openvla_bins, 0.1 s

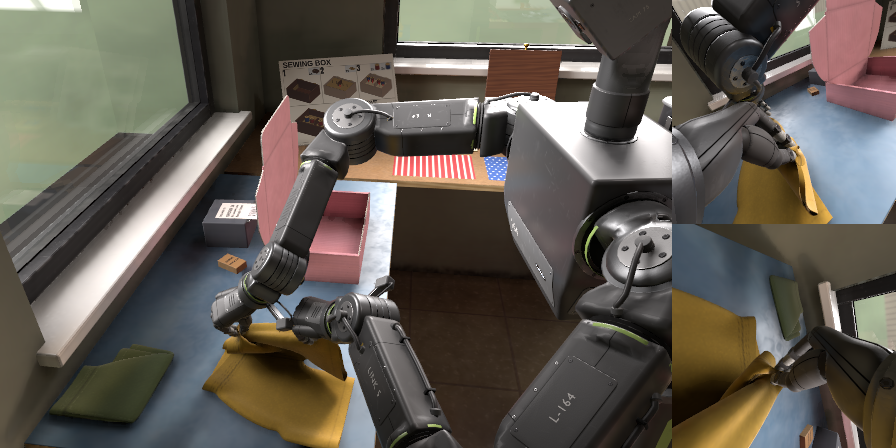R -182 196 970, 0 55 83, -97 19 -12, 1, tips 13 30 105, 15 43 106, 4 43 106, -11 38 102, -23 40 92. L -25 172 900, 8 49 87, 89 36 -28, 0, tips 12 -29 105, 18 -41 105, 4 -42 106, -11 -40 103, -23 -40 92. Base. Camera 753, -1 -85 -52

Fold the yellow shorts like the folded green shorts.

127 133 124 133 128 128 0 128 128 128 128 128 128 128 128 128 128 128 128 128 128 128 125 137 121 134 128 127 0 128 128 128 128 128 128 128 128 128 128 128 128 128 128 128 128 128 128
